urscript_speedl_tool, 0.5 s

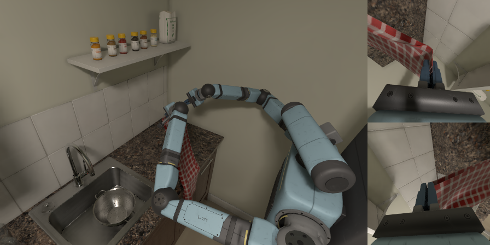R 47 543 1063, -64 65 40, 55 76 -35, 3. L -51 546 914, -35 59 72, -55 -76 35, 3. Camera 1921, 3 54 84, 100 -6 0

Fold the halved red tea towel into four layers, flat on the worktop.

speedl(in_tool([0.000, -0.114, 0.096, 0.05, -0.01, 0.00]), a=5) # right
rq_move(254) # right
speedl(in_tool([0.041, 0.113, 0.089, -0.03, 0.00, 0.01]), a=5) # left
rq_move(255) # left
